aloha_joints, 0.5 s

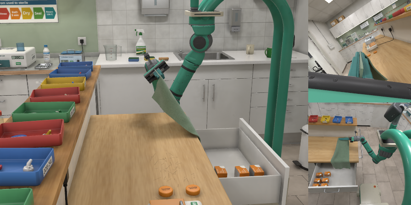R joints 22 22 -62 137 -113 57 19, 346 468 1136, -7 100 1, 79 6 -61, 4. Camera 502 2066 1507, -7 -95 -29, -100 8 -1
[0.377, 0.391, -1.086, 2.394, -1.980, 0.992, 0.334, 0.03]

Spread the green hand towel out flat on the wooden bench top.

[0.363, 0.399, -0.984, 2.136, -1.873, 0.987, 0.635, 0.03]
